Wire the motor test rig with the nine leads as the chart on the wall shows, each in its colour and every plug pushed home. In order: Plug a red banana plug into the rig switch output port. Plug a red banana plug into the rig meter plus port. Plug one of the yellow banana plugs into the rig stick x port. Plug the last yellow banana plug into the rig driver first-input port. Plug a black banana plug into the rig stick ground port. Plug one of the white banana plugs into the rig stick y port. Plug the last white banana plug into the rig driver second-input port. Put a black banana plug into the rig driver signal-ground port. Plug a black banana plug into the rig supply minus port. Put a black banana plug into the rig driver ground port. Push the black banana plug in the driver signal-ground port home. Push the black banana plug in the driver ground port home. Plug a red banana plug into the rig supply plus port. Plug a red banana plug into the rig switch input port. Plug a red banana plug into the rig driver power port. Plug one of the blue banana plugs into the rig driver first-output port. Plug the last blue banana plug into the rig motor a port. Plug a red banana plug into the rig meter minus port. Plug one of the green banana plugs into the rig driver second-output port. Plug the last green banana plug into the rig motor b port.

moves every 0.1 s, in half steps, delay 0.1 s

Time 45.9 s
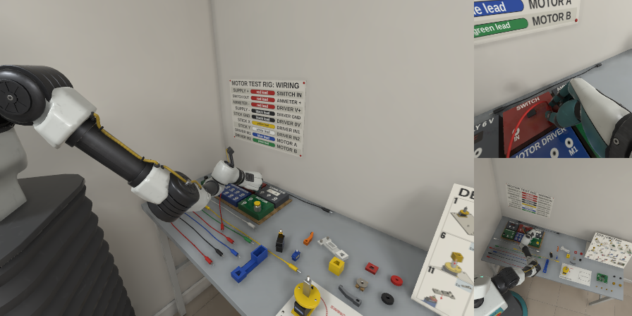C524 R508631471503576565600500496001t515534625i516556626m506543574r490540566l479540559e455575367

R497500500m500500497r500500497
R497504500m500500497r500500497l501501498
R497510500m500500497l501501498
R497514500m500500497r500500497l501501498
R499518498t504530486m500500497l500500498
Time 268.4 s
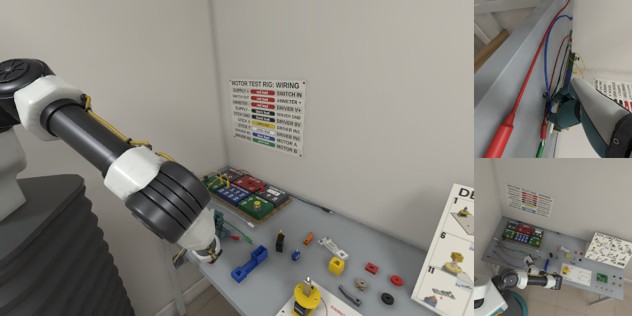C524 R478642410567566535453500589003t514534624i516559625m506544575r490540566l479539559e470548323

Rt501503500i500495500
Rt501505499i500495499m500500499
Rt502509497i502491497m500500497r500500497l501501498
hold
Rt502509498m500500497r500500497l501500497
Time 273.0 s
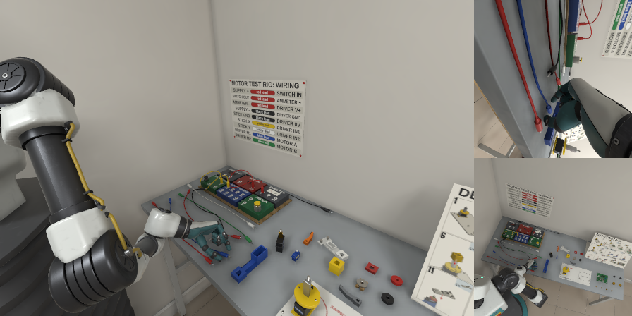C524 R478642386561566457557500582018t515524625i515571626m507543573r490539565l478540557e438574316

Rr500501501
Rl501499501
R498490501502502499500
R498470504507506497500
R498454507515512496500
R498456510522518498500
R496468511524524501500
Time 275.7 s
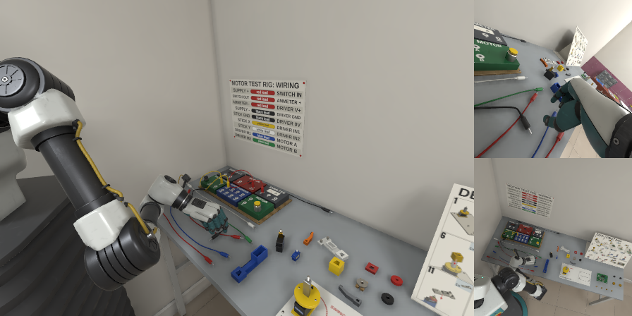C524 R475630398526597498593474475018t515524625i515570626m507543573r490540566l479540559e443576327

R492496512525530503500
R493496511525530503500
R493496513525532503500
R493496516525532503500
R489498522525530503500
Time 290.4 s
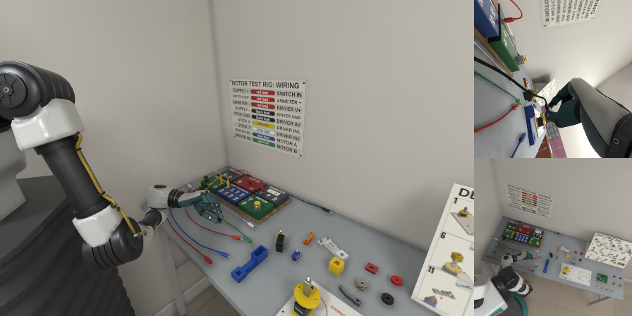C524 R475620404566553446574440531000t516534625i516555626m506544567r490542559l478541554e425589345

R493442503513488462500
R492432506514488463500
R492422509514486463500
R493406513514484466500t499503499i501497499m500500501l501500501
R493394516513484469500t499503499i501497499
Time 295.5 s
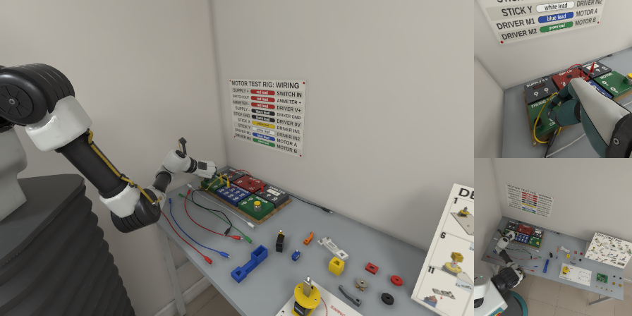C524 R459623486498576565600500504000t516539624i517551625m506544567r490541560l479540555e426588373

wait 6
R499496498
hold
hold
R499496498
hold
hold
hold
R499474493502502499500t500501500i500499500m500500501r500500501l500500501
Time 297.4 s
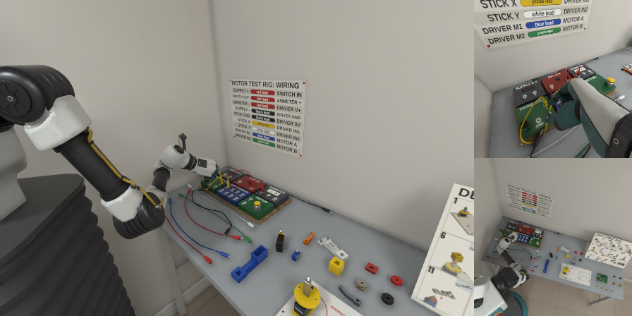C524 R462616474501581559600501497013t515527624i516566626m506544574r490540564l478539559e431587367

R532512400462518510500
R532514402461516509500i499501500r500500501
R530514407461516509500
R531514408461516509500
R530516409459518507500
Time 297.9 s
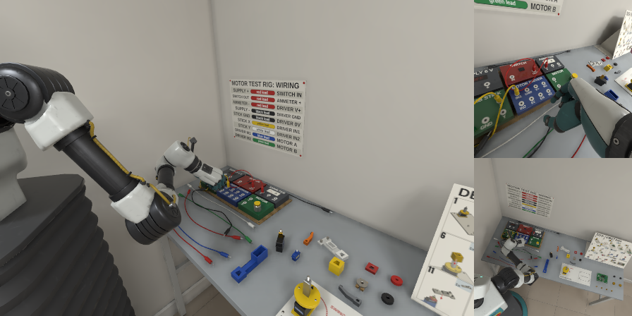C524 R470620449500595532598506482017t515524624i515569625m506544574r490540566l478539559e445582357

R530516409459518507500
R529514412459516507500
R531516411461516506500
R531518414461516506500
R529522415464516506500
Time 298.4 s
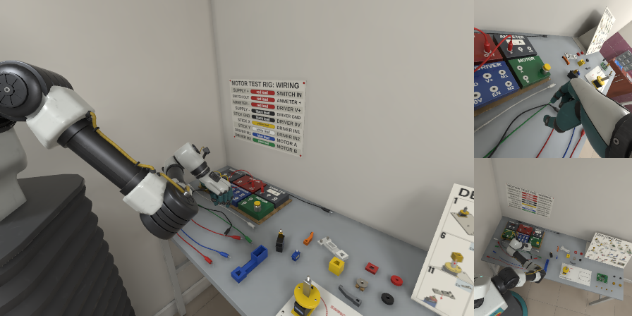C524 R477625425496600501594504467017t515524625i515569625m506544574r490540566l478539559e457574353

R523526433473514504500
R515530452481510502500
R506522475
hold
hold
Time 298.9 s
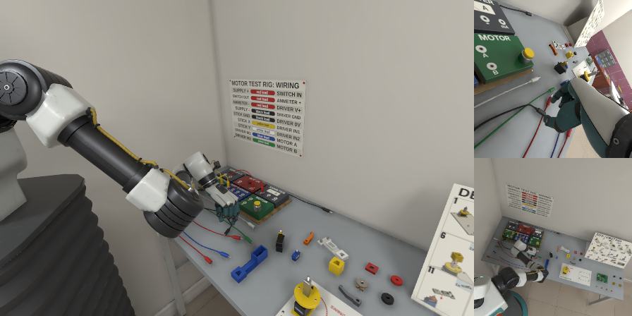C524 R482631412493598484591500459017t515524625i515569625m506544574r490540566l478539559e460570350

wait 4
R498498501
hold
hold
R496516501t500506500i500495500
R495532497500498500500
R493542495i500494500
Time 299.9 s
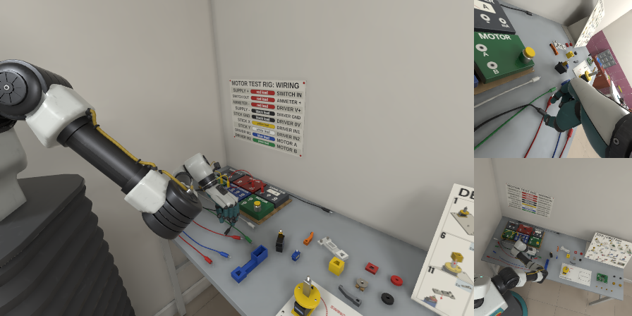C524 R482634412493598484591500459014t515527625i515567626m506544574r490540566l478539559e460571350

R495536497t500505500i501494500
R494530499t500504500i501494500
R497524500t500505500i501494500
R498516501t500505500i500494500
R498510501t500505500i500494500
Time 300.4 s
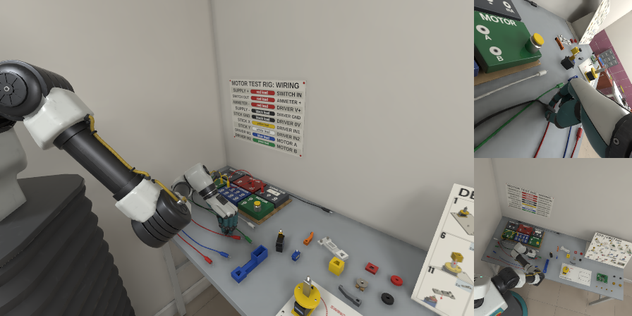C524 R481642411493598484592500460003t515533625i516558626m506544574r490540566l478539559e453577350

R497510500t501504498i501496498
Rt501508497i501492497m500500497r500501498l501500498
Rt502510496i502490495r500500497
Rm500500497r500500497l501500497
Rt502510497m500500497r500500497
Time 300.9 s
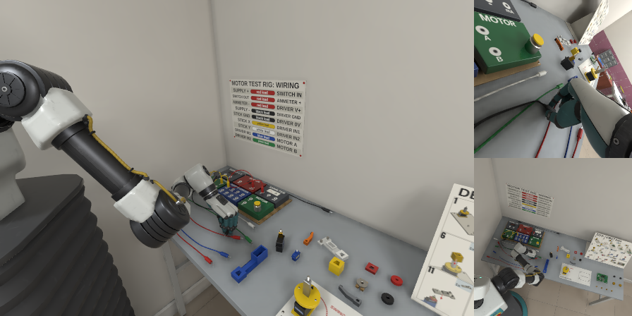C524 R481642411494598484592499460001t515535624i516557625m506544572r490540564l479539558e452577350

Ri502490497m500500497r500500497l500500498
Rm500500497r500500497l500500498
R496506501
R496502501m500500497r500500497l500501498
hold
Rm500500497r500501498l500501498
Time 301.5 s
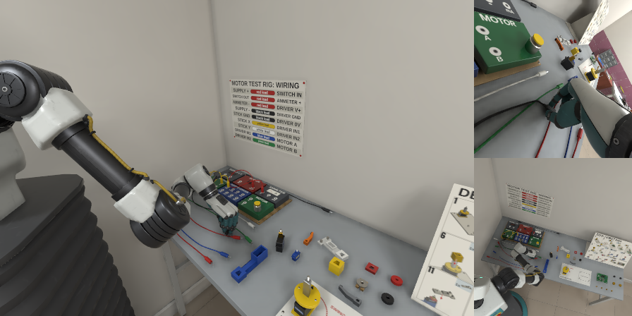C524 R481642411494598484592499460000t515535624i516557625m506544567r490540560l479540554e452577350

R496502501
Rm500501497r500501499l500501498
hold
R497502503498498501500r499501499
R497502505493488503500
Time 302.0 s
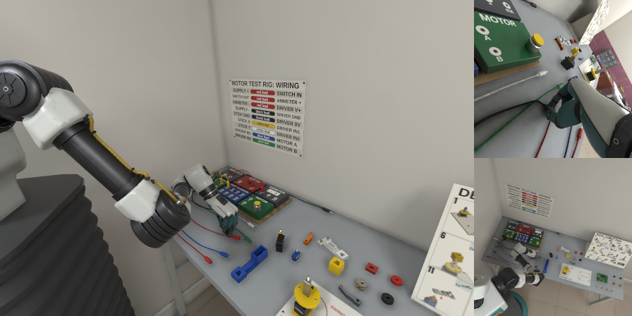C524 R481642411493598484592500460001t515535624i516557625m506545563r490541557l478541551e452577350

R496502508485476507500
R495502509481468508500r500501499
R496502511479464506500
R496502511478464505500
R495504509478464505500
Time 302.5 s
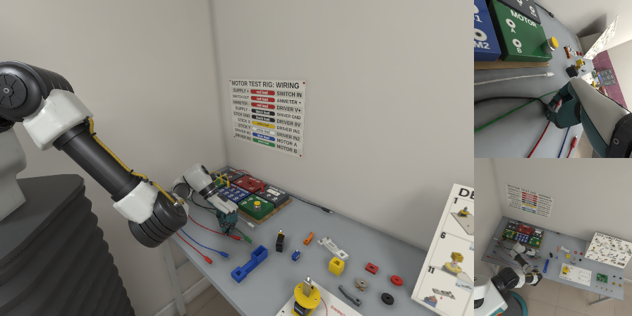C524 R481642412495595469598499481001t516535624i516557625m506545563r490542556l478541551e450579352

R493504511478466502500
R493504511478466502500
R493504511477464500500
R493504511479464499500
R492504509479464496500
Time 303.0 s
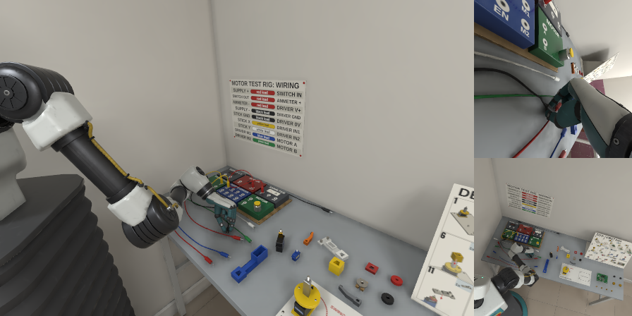C524 R481642413505588452600500510001t516535624i516557625m506545563r490542556l478541551e444583355

R492504509479466496500
R492504506475470494500
R494504505474476493500
R494506505468486489500
R495506507467494488500
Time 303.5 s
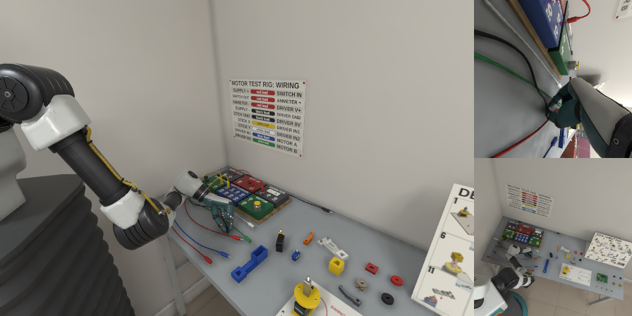C524 R481642415522576439594499534000t516535624i516557625m506545563r490542556l478541551e437586358

R495510504475498492500
R497510503
R497510500
hold
hold
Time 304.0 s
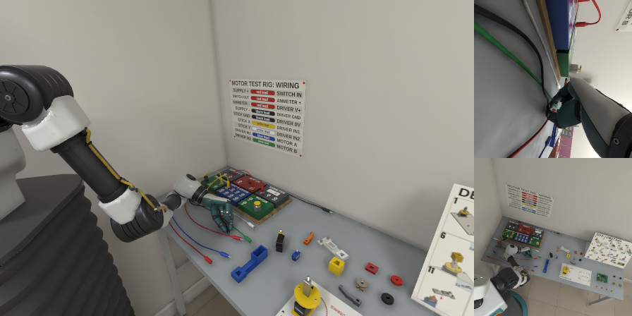C524 R481642415527565429594499535000t515535624i516556625m506545563r490542556l478541551e431588365

R499504498
R497500497
R497496497
R497490500
R497484500
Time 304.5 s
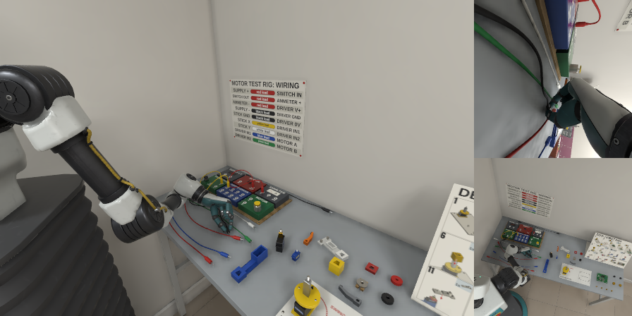C524 R481642415527566429594500535000t515535624i516557625m506545563r490542556l478541551e432588364

R497476500t501507498i501492497r500501500
R497472500
R497472500
R499482498t500508498i501491497
hold
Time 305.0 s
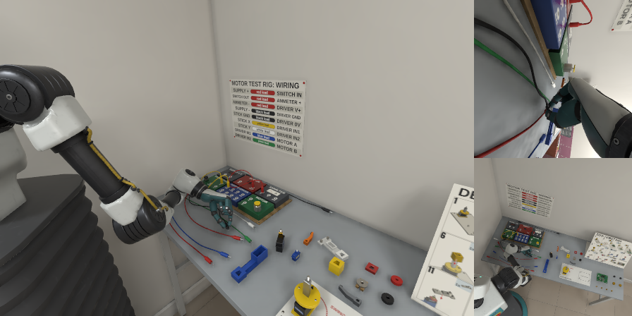C524 R480637415527566429594500535001t516535624i516556625m506545563r490543556l478541551e433587363

hold
R498496501t501509497
hold
Rt501510497
hold
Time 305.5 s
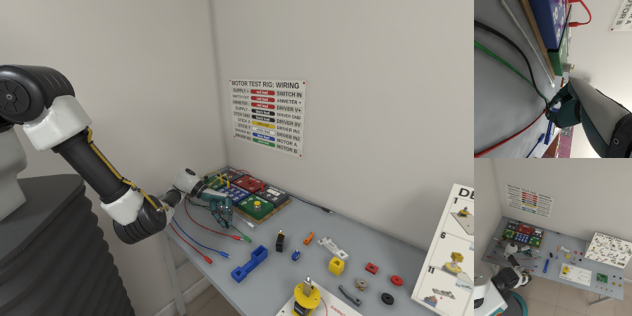C524 R481637415527566429594500535000t515535624i516556625m506545563r490543556l478541551e434587363

R501498502500496500500
R509500508500482500500
R517504512500470500500
R521506514500462500500
R519510511500462500500
R511514507500466500500
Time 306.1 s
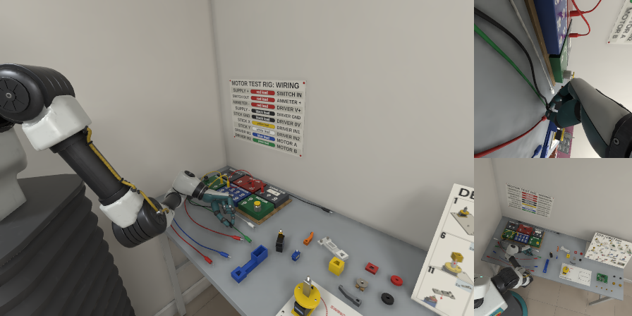C524 R484638417538565435587500550000t515536624i516556625m506545563r490543556l478541551e435587359

R504516505502476499500
R498514501500486500500
R498510501
R497506500
R498504501
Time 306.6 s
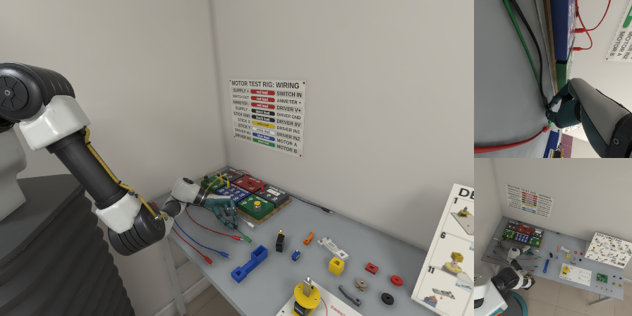C524 R486641418549565442576500565000t515536624i516557625m506545563r490543556l478541551e435586354

hold
hold
Rt505508498i502490497
hold
Rt502509497
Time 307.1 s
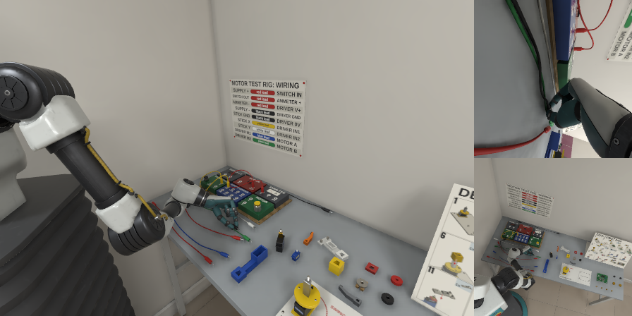C524 R486642418549565442576500565000t514536624i516557625m506545563r490543556l478541551e435586354

R497500500
hold
hold
R497474500504502492500
R496450501509502485500
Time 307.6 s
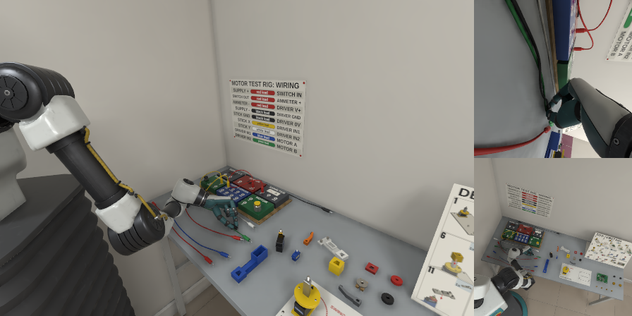C524 R486642418549565443576500565000t514536624i516557626m506545563r490543556l478541551e435586354

R494438499516502475500t502508498i501491497
R495444497520504471500
R493454495525504467500t501509498i501490497
R493458498526504466500
R493462498526502466500
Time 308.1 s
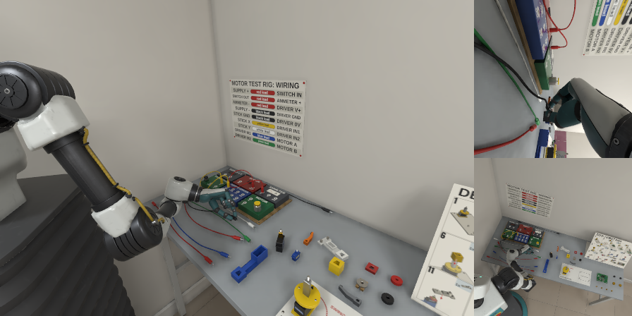C524 R486630418560562450575476561000t515535624i516556626m506545563r490543556l478541551e435586350

R493460498526502466500
R492460496525500467500
R493456498526500466500t502510497i502490496
R492452496525498464500
R490452498523498468500
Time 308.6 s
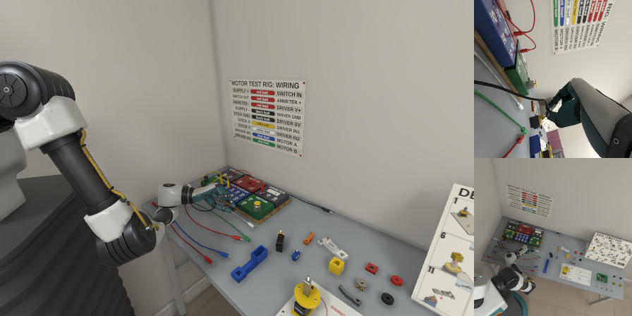C524 R485620418578551463563441550000t515535624i516556626m506545563r490543556l478541551e432587346

R493466498514498479500
R496484501507500489500
hold
hold
hold
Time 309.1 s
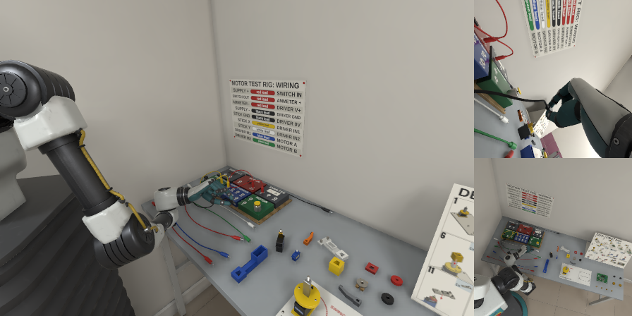C524 R485614418584544468554429545000t515535624i517556625m506545563r490543556l478541551e432587345

R493472498508498488500
R487444497518498475500
R482418494525496467500
R478404495525496467500
R477392493522494470500
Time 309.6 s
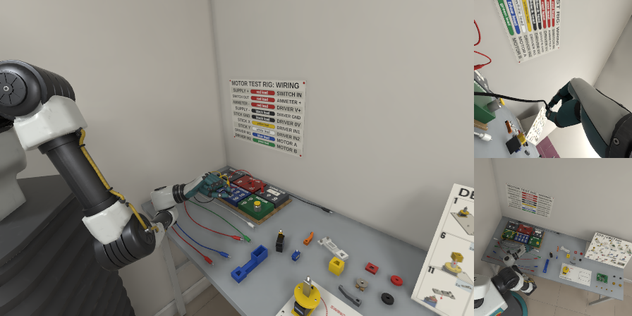C524 R483603417591534475541417537000t515535624i517556625m506545563r490543556l478541551e433586344

R475384494520494474500
R475380494516494479500
R475380494515494483500
R475380494512494486500
R475378494510494487500
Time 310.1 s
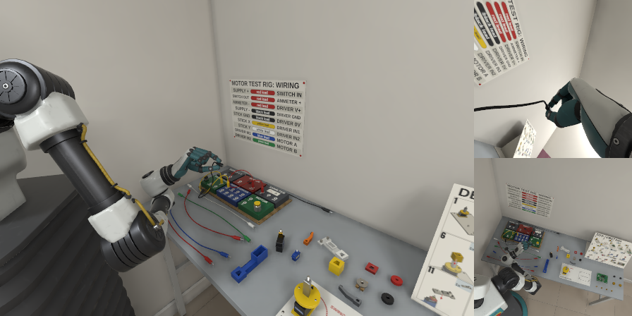C524 R477575416597520484523406525000t515535624i517556625m506545563r490543556l478541551e440582340

R476378496508494491500
R478378498509494492500
R480376498511492494500
R485380497512492496500t502511496i501491497
R489396499514490502500
